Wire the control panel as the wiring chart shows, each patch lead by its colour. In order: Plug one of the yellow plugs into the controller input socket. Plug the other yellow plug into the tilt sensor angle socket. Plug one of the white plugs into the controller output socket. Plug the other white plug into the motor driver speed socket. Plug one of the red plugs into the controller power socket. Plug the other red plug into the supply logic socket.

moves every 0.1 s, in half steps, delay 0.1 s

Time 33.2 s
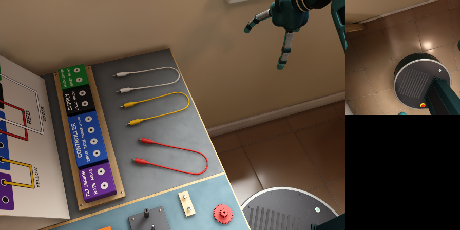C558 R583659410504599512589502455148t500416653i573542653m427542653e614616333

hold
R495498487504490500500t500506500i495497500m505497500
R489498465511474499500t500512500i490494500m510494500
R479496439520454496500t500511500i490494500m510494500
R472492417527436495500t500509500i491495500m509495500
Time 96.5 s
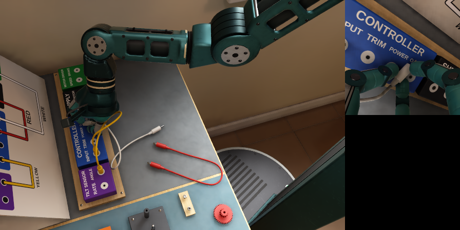C558 R458675347467594505466483593015t500485653i516510653m488507653e536608358

R500504500t500509496m510494495
R500502500t500510496i490494495m511494495
R500498500t500510495i489494495m512493494
R500494500t500511495i488493494m513492493
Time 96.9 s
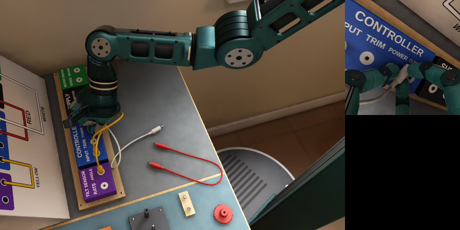C558 R458675347464593505467482592012t500486652i514508652m489506652e538609358

R500486500t500512494i487492493m514492492
R500478500t500513493i486492492m515491491
R500474500t500514493i485491491m516491490
R502474499m516490490
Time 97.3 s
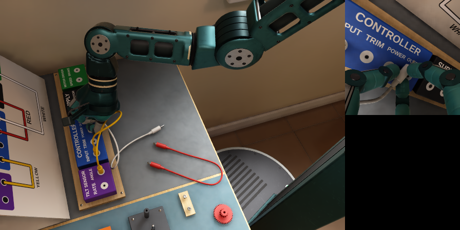C558 R458672347464593505467482592011t500487652i514508652m489506652e538609358

R502484499m516490490
R500494500
hold
hold
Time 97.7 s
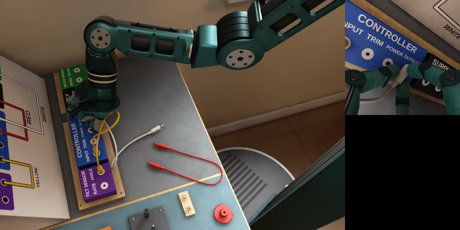C558 R458669347464593505467482592011t500487652i513508652m489506652e539609357

hold
R502498504489518497500
R502494508477538494500
R503490514462558488500i483490489m517490489
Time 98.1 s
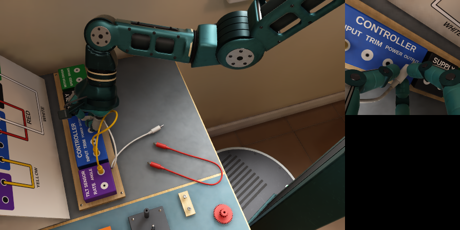C558 R458669347466594504475487596011t500487652i513508652m489506652e539609358

R502486517453572484500t500516491i481489487m520489487
R500486518447576481500t500518490i479488486m522487485
R499488519444574480500t500519489i478487484m523487484
R498494522442574476500i478487485
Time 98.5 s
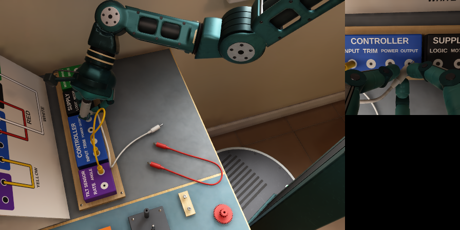C558 R459666350476596485525521594010t500487652i513508652m490506651e541611363

R495500521441574474500
R493506517440572473500
R496512514439568471500
R497516508441562470500
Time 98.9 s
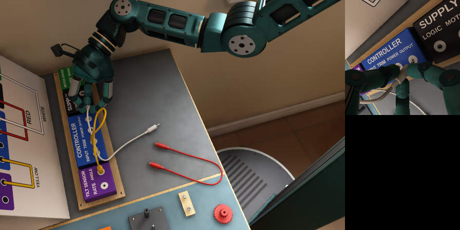C558 R458666353480588456573543552010t500487652i513508652m490506651e544611368

R499518503444556471500
R500516500456546476500
R500512500468532483500
R499506498484518491500t500516491i481489487m519489487
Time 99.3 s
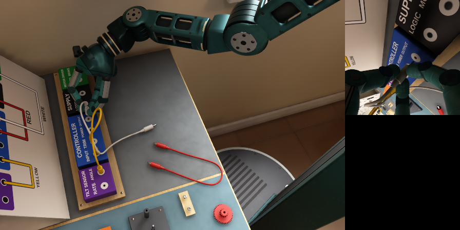C558 R457669353475572435593537505010t500487652i513508652m490506651e546612370

Rt500513494i484491491m516491491
hold
hold
Ri484491490m516491490
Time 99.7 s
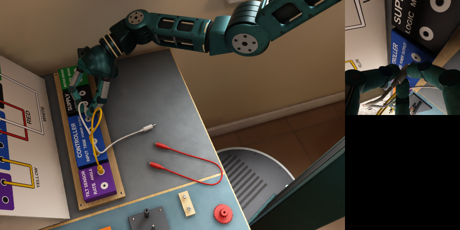C558 R457669353474569433594534498011t500487652i513508652m490506652e547613370

R502502499
R502506499
hold
hold
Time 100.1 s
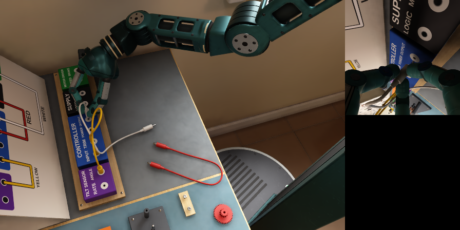C558 R457670353474569433594534499010t500487652i513508652m490506652e547613370

hold
R499500498504500500500
R498498496507498501500
hold
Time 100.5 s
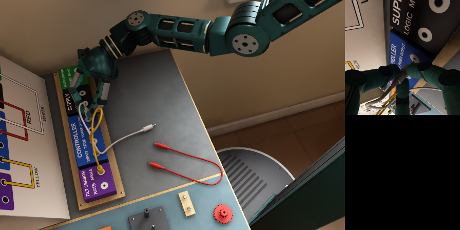C558 R457670353474571434594534499010t500487652i513508652m490506652e547613370

R500498500502500499500
hold
hold
hold
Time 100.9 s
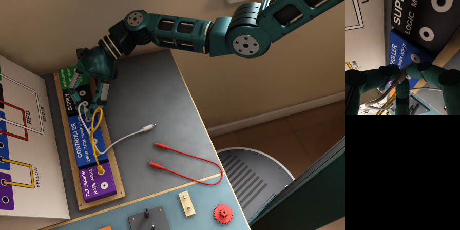C558 R457670353474572435594534500010t500487652i513508652m490506652e547613369

R500504500
R500508500
R500508500
R500508500
R500508500
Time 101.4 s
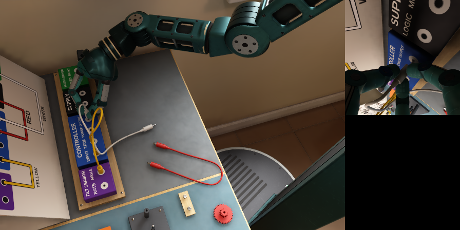C558 R457671353474572435594534500010t500487652i513508652m490506652e547613369

R502508499
R502506499t500515491i482490488m518489488
R502506499t500517490i480488486m520488486
Rt500519489i478487484m522487484
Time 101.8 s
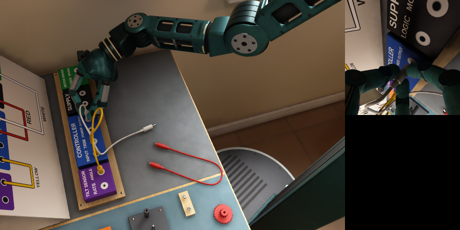C558 R457672353474572435594534500010t500487652i513507652m490506652e546612369

hold
R502504499504500498500t500516491i481489487m519488487
R501502497514498493500t500512494i486491491m514491491
R500502496527498488500t500509496i489493493m511493494
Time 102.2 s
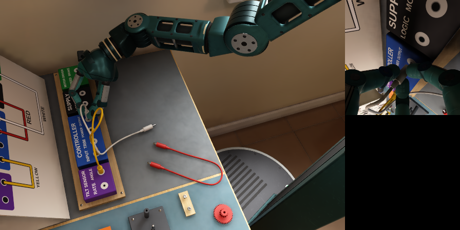C558 R457672353474572436594534500010t500487652i513507652m490506651e546612369

R499500494535500486500t500508497i492495495m508494496
R500500496537502485500t500506498i494496497m507495497
R500500496537502485500i495497497m505496497
R498502496533500485500t500505498i500499500m505496498
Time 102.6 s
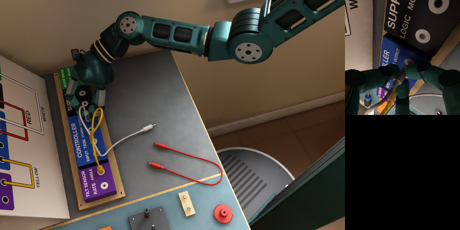C558 R457672352481587454597525507009t500486652i511506651m489506652e547614365

R497502499522500491500i502501501m504496498
Rt500504498m503496498
Rm503496498
Ri499500499m503497498
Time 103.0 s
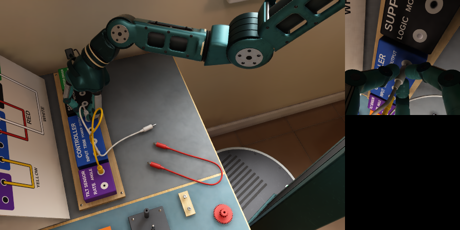C558 R456672352487594468598517510010t500487652i511507651m489506652e546613362

Rt500505498i497498498m506495497
R502502499498500501500t500512494i488493493m514490491
R502502499496500502500t500520489i480489486m523485483
R500504500t500523486i478487484m527483479
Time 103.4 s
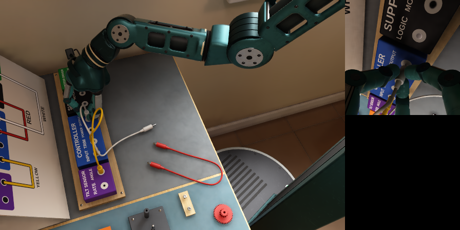C558 R457672352487594468598517510008t500487652i510506650m489506652e546613362

R500504500t500517491i486492491m520487486
R502508499m520487486
R501514497t500519489i483490489m522485483
R501520497t500521487i481489486m525484480
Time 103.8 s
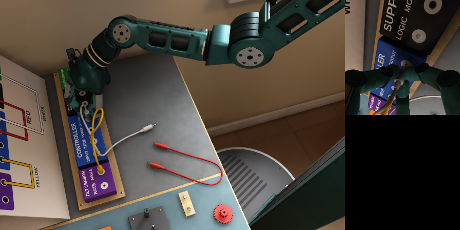C558 R457672352486593467598518510006t500488652i508505649m490506651e546613362

R499520498t500522486i480488485m526483479
R501524497m526483479
R501526497m526483480
Ri480489486m525483480
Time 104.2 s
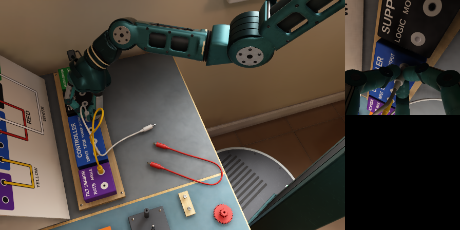C558 R456674353485593467598519510006t500488652i508505649m490506651e546613362

R501518497t500522487i479488484
hold
hold
R501512497t500517491i485491490m520488486
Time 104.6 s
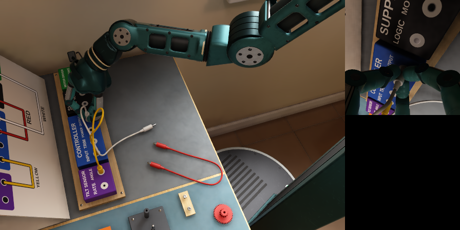C558 R456675353485593467598519510006t500488651i508505649m490506651e546613362

R501506497t500512494i490494495m516491491
R502502499t500510495i494496496m512493493
R502498499t500508496i496498498m509495495
Rt500506497i498499499m508496496
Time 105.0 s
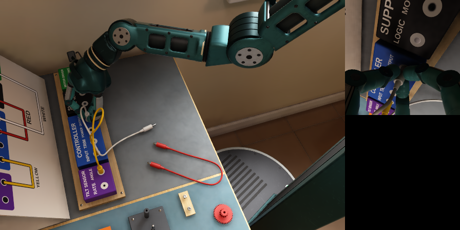C558 R456674352486593467598518510006t500487652i509505649m490506651e546613362

Rt500505498i499499500m506496497
Rt500503499i501501501m503498499
hold
Rt500503499m502499499
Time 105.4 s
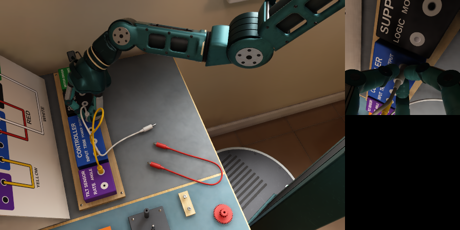C558 R457674352486593467598518510009t500486652i510506650m489506652e546613362

Rt500501500m501499500
R500502500t500499500m500500499
Ri501500500m499500500
R500500500t500498500i502501500m498501500
R501496502t500498500i503501500m498501500
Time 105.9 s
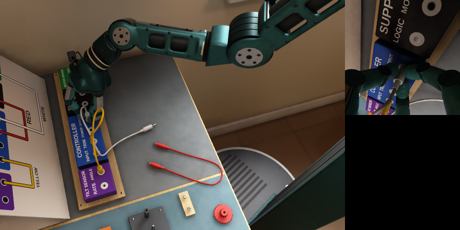C558 R457674352486593467598518510011t500485653i510506650m488507652e546613362

R504492507t500497500m498501500
R506484515m497502500
R510476524498500501500i502501501
R515466537493500504500i503501501
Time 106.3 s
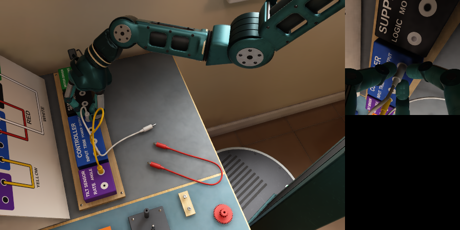C558 R457673354486593467598518510016t500482653i513507650m486508652e547614363

R519460549485500506500i503502501
R517464545481500508500i502501501
R514474535481500508500
R508486519
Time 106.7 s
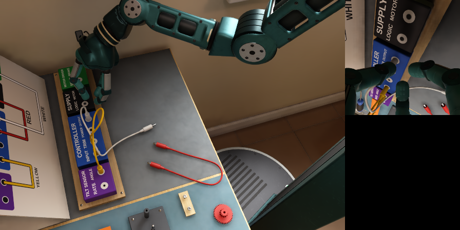C558 R461665362483589459597523508020t500481653i516509652m484509652e551615367

R501494506496498502500
hold
R500502500
hold
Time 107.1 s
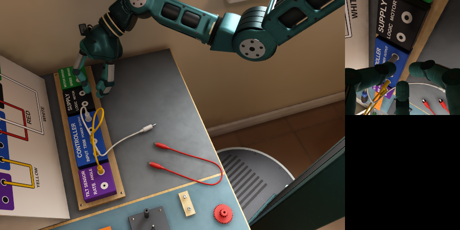C558 R461663365481587454596525508021t500481653i516509652m484509652e551615369

R503500501503498501500
R505500497514488506500
R510502493532472513500
R514502488550456521500
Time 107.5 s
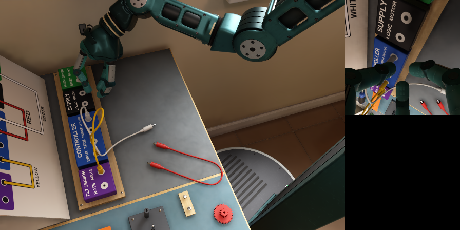C558 R462663365481588457596527512021t500481653i516509652m484509652e552615368

R516500487561444526500
R517498489565438529500
R516498492565436529500
R516496492567434528500
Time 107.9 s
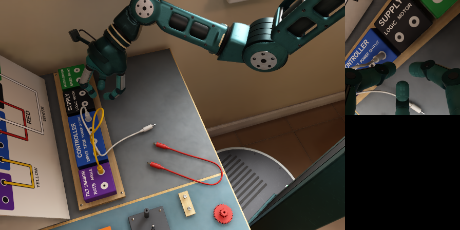C558 R465664363474596488577528557021t500481653i516509652m484509652e557618363

R519496492566432526500
R519496492565432525500
R519498492564432523500
R519496492563430521500
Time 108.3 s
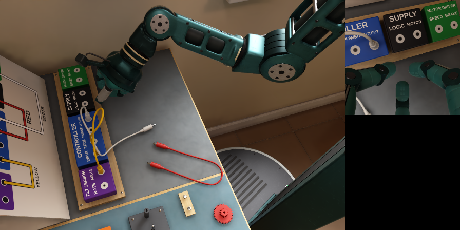C558 R468663363454587515535502594021t500481653i516509652m484509652e566621359

R521498493562428519500
R520498492563428517500
R519500490562428515500
R519500490561426513500
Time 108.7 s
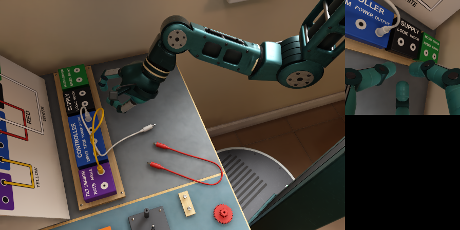C558 R472662361431569522488459591021t500481653i516509652m484509652e575622357

R521502489560424511500
R520502487559424509500
R519502488560424507500
R517502489558422503500
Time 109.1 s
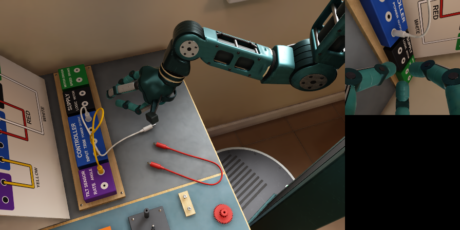C558 R476662358417555506454425547021t500481653i516509652m484509652e581623356

R517504489557422501500
R516504492556422500500
R516502492554420496500
R515502490554420494500
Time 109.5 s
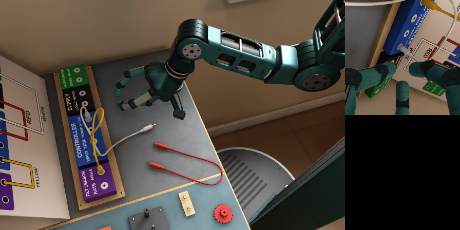C558 R480662356419556481447417482021t500481653i516509652m484509652e582623356

R515504490554420492500
R513504491553420488500
R512504489550418487500
R514506488548416484500
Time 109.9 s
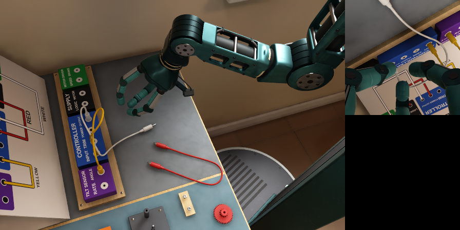C558 R483663353440571463471438427021t500481653i516509652m484509652e578623356

R515508490547416482500
R515506490545418478500
R517506489546418476500
R515506490544418472500
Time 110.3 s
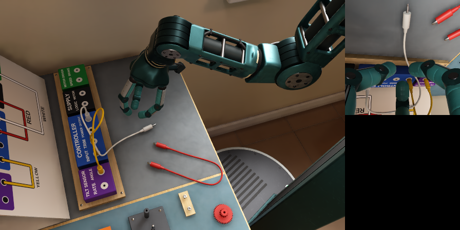C558 R488665351474590464518468407021t500481653i516509652m484509652e570622355

R515506490543418470500
R513502491540420470500
R512500493537426471500
R509498495531442477500
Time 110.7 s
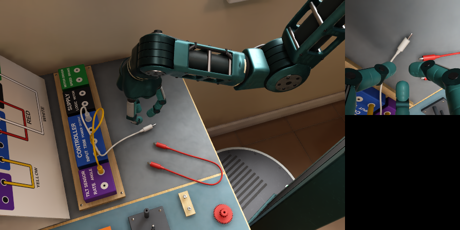C558 R492666350508599490565487425021t500481653i516509652m484509652e562620352

R508498498522458482500
R504500500511478490500
hold
R500500500
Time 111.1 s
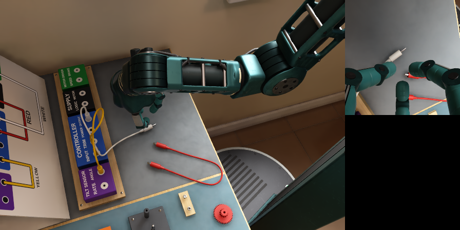C558 R493666350521597512584488448021t500481653i516509652m484509652e559619349

R500500500500500500500
R500502500
R502512499500498500500
R502526499500498500500
R502544499500496500500
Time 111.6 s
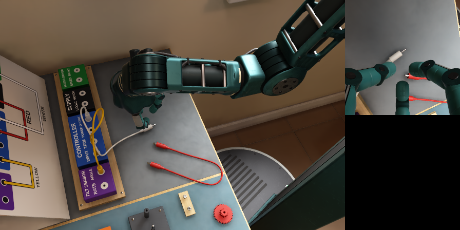C558 R494667350521597512585488448021t500481653i516509652m484509652e560619349

R500554500502494499500
R500552500501494497500
R499542498500496500500
R499532498
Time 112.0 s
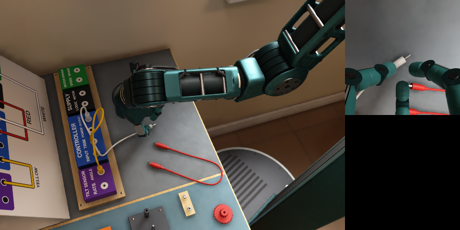C558 R494677350522596514586487451021t500481653i516509652m484509652e560619349

R500528500
R500520500
R500514500
R500510500
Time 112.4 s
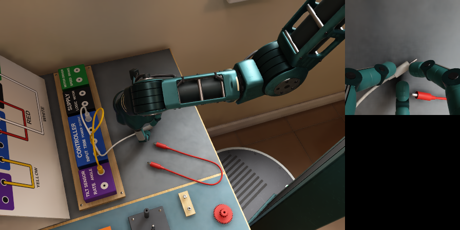C558 R494683350522597514587487452021t500481653i516509652m484509652e560619349

R500506500
R500504500
Ri500500501
hold
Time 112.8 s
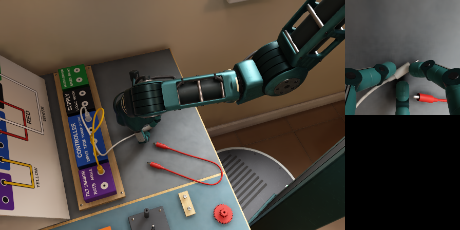C558 R494684350522597514587487452020t500481653i516509652m484509652e560619349

hold
R504504503
R506506503i500500501
R507506505
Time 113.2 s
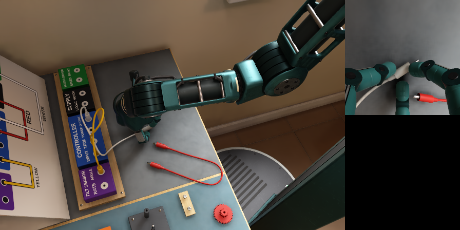C558 R494684350522597514587487452020t500481653i516509652m484509652e560619349

R506506503
Ri500500501
hold
R503504501t500500499i501501501
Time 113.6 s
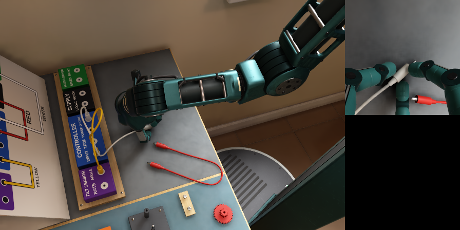C558 R494685350521597514587488452020t500481653i515509652m484509652e561619350

hold
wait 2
R503506501502500495500t500502500m502499500
R503506501506500490500t500504500i501500500m504498500
R503506501507500487500
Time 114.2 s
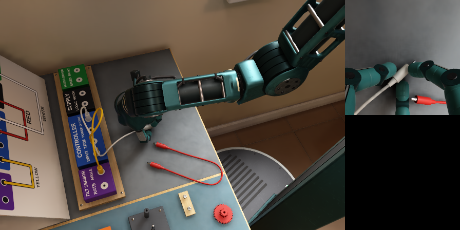C558 R495685350524596515587486452018t500482652i515509652m485509652e560619349

R503506501505500488500t500499500m504498500
R503506501504500491500t500499500m501500500
R504506503503500494500t500506497i491495495m509495495
Rt500514494i482490490m516491490
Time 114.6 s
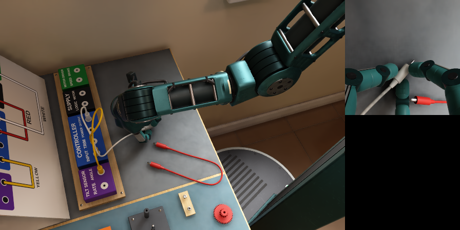C558 R495685350530594519586482451015t500484651i515509652m488507652e556617348

R504504503t500518491i478487486m522487485
R503498501
R503494501i480488487
R500486500m520488486
